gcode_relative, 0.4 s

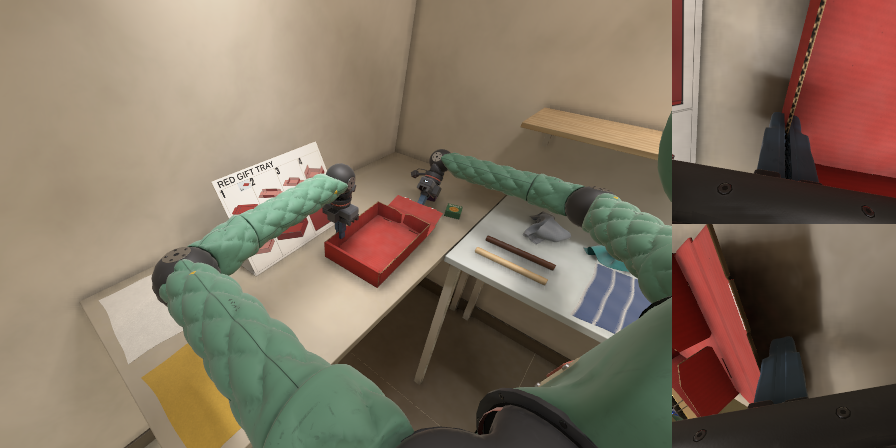R 896 -398 26, -26 55 -79, 34 -72 -61, 0. L 842 -42 54, 3 -6 -100, -91 -42 0, 2. Base. Camera 79 349 701, 73 -36 -58, -42 -91 3

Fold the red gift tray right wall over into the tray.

T1 G91 G1 X-5.2 Y9.7 Z10.1 A0.0 B0.0 C0.0 S0.5
T2 G91 G1 X1.2 Y-2.5 Z-7.2 A2.6 B1.3 C0.1 S0.0
